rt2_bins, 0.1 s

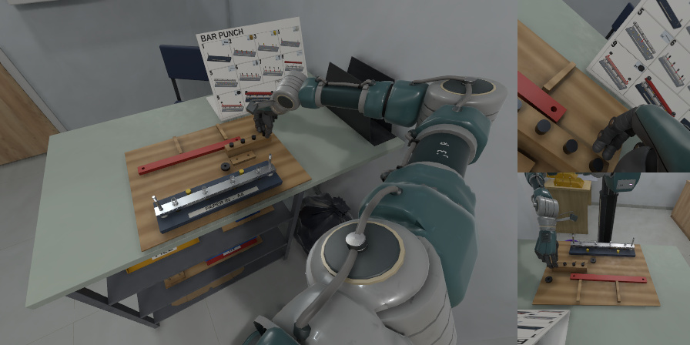R 489 -522 859, 0 0 -100, 94 -34 0, 21, tips 15 29 125, 24 66 126, 7 65 126, -10 40 66, -22 39 59. Base. Camera 104 -64 1347, 43 -48 -76, -75 -67 0

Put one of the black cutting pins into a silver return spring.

0 128 128 128 128 128 128 228 128 129 128 128 127 128 128 126 128 128 128 128 128 128 128 128 128 128
